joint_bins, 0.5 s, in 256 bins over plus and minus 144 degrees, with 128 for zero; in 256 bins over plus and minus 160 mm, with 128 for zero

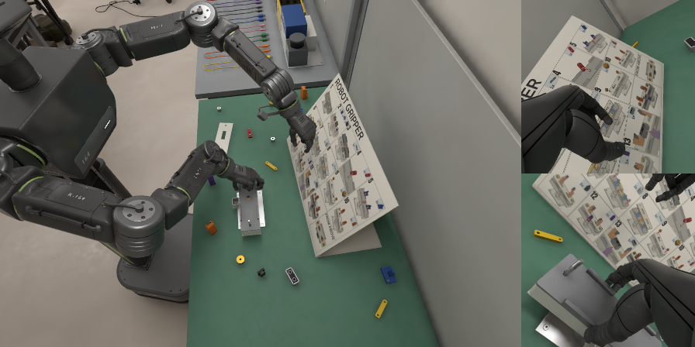R joints 82 10 -112 95 38 -68 88, 502 52 92, 2 -10 -99, 97 26 -1, 58, tips 13 4 105, 20 75 105, 5 75 105, -9 36 47, -18 35 43. L joints 94 35 -109 75 90 -38 14, 659 152 200, 0 0 -100, -87 49 0, 16, tips 12 -19 105, 13 -59 106, 5 -36 62, -8 -34 55, -18 -33 50. Torso joints 800. Base. Camera 690 -424 912, -16 54 -83, 98 18 -7

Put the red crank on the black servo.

130 129 130 131 131 126 127 204 128 127 128 128 130 128 128 130 128 128 127 133 128 126 132 128 128 128 128 128 128 128 51 128 128 128 128 128 128 128 128 128 128 128 128 128 128 128 128 128 128 128
